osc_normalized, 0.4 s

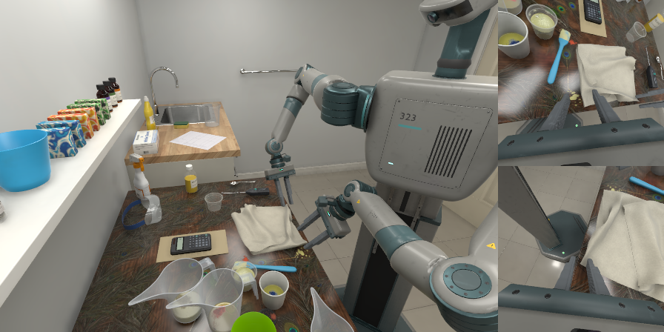R -23 -430 821, 24 44 -87, 81 -58 -7, 28. L 196 -256 878, 4 -53 -85, -61 -68 40, 56. Camera 862 -38 1508, -73 -50 -46, -56 83 0

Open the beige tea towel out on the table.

[0.037, -0.030, 0.000, 0.003, -0.001, -0.001, 0.85, 0.002, -0.002, -0.001, 0.000, 0.000, 0.000, 0.12]
